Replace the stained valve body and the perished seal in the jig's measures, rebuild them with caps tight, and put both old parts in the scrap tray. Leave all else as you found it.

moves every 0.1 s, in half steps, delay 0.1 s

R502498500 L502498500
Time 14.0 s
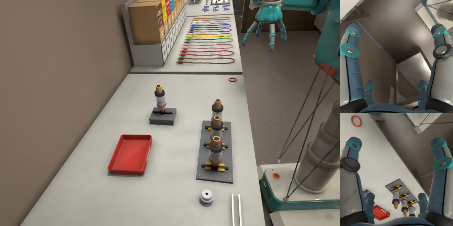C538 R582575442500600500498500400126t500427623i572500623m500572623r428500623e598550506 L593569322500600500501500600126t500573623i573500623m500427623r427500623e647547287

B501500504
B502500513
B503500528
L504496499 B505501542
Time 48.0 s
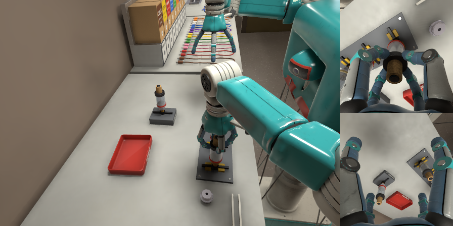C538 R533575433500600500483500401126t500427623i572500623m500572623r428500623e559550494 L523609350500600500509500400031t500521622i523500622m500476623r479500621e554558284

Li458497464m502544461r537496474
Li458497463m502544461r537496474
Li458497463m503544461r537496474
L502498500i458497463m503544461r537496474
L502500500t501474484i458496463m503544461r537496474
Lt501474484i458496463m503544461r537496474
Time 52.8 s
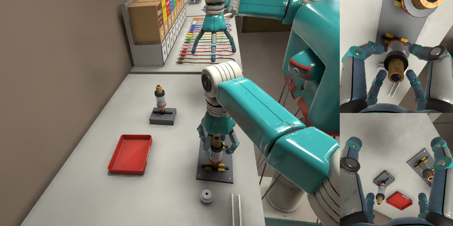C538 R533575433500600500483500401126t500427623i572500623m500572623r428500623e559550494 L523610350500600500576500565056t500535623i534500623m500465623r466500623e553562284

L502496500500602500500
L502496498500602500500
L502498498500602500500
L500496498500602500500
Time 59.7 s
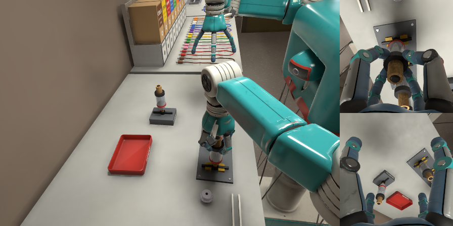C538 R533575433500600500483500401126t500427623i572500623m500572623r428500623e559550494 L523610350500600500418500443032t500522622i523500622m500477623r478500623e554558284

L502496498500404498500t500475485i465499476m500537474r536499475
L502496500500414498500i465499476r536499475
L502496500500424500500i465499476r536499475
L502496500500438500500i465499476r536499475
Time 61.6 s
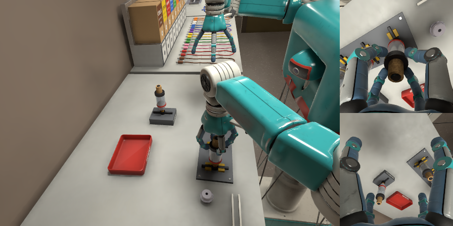C538 R533575433500600500483500401126t500427623i572500623m500572623r428500623e559550494 L522609350500600500509500400048t500530623i531500623m500469623r470500623e553558284

Lm500498500
hold
hold
L502496498500502500500
L504496501500510500500
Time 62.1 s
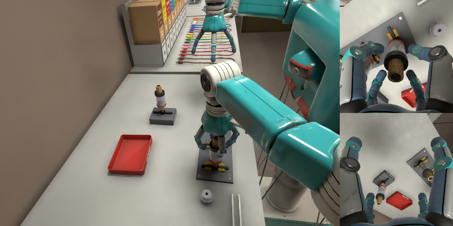C538 R533575433500600500483500401126t500427623i572500623m500572623r428500623e559550494 L522609350500600500509500400055t500534623i535500623m500466623r465500623e554558284

L504496501500522500500
L502496500500536500500
L502496500500546500500
L502496500500560500500
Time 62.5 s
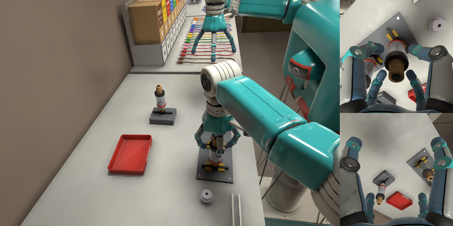C538 R533575433500600500483500401126t500427623i572500623m500572623r428500623e559550494 L523609350500600500489500401055t500534623i535500623m500466623r465500623e553559284

Re500502500 L502496498500572500500e500494500
L500496498500586500500
L500496500500596502500
L502498500500602502500
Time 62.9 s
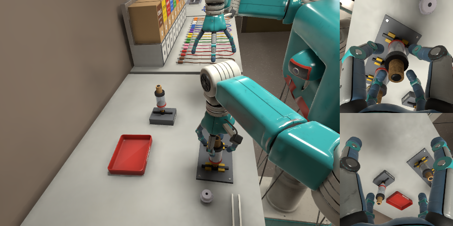C538 R533575433500600500483500401126t500427623i572500623m500572623r428500623e559550494 L522609350501600500437500423055t500534623i535500623m500466623r465500623e553558284

L504498501500602500500
L502496500500602500500
L502496500500602500500
L502496498500602500500
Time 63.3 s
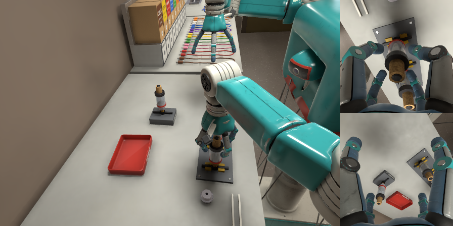C538 R533575433500600500483500401126t500427623i572500623m500572623r428500623e559550494 L523609350500600500401500487055t500534623i535500623m500466623r465500623e553559284

L500496498500602500500
L500496500500602500500
L502496500500602500500
L504496501500602500500
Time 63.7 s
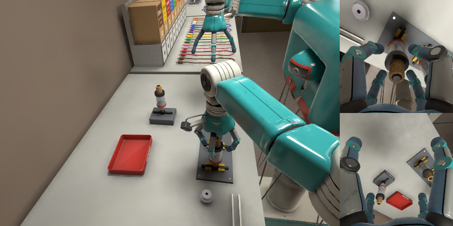C538 R533575433500600500483500401126t500427623i572500623m500572623r428500623e559550494 L522609350500600500419500559055t500534623i535500623m500466623r465500623e553560285

L502496500500602500500
L502496500500602500500e500494498
L502496500502602500500
L502496498502604500500
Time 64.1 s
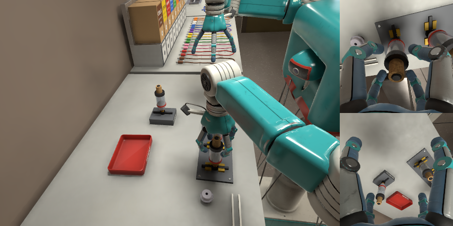C538 R533575433500600500483500401126t500427623i572500623m500572623r428500623e559551494 L523609350500600500482500598055t500534623i535500623m500466623r465500623e553560284

L502496498500602500500
L502498498500602500500
L502498500500602500500
L500496500500602500500
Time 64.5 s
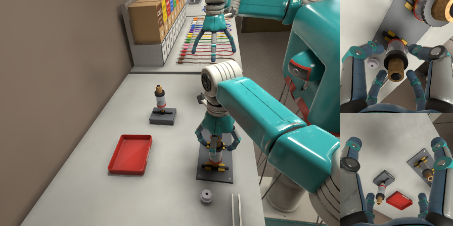C538 R533575433500600500483500401126t500427623i572500623m500572623r428500623e559551494 L523609350500600500555500584055t500534623i535500623m500466623r465500623e553561284

L502496498500602500500
L502496498500602500500
L502496500500602500500
L502496500500602500500
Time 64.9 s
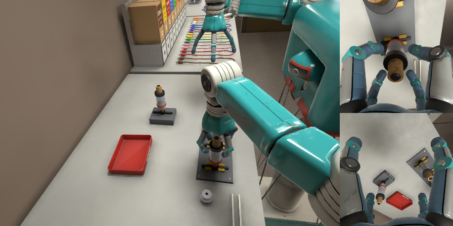C538 R533575433500600500483500401126t500427623i572500623m500572623r428500623e559551494 L523609350500600500597500523055t500534623i535500623m500466623r465500623e553562284

L502498500500602500500e500496500
L502498500500592500500
L502496500500580500500
L502496500500566500500
